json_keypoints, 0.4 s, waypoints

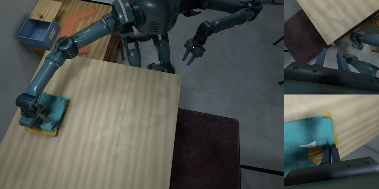R 376 -827 78, 19 -39 -90, 77 -51 38, 6. L 339 77 106, 22 -33 -92, -97 -16 -17, 34. Base. Camera 679 -392 884, -29 16 -94, 39 92 4
{"right": {"points": [352.6, -779.9, 186.3, 365.7, -819.9, 73.2, 385.5, -833.2, 83.1]}, "left": {"points": [312.6, 116.9, 215.9, 312.1, 72.8, 101.0, 365.0, 81.4, 110.3]}, "base": [0.0, 0.0, 0.000]}

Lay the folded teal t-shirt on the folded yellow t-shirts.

{"right": {"points": [356.0, -781.0, 175.4, 373.4, -824.5, 64.4, 389.6, -835.3, 73.2]}}
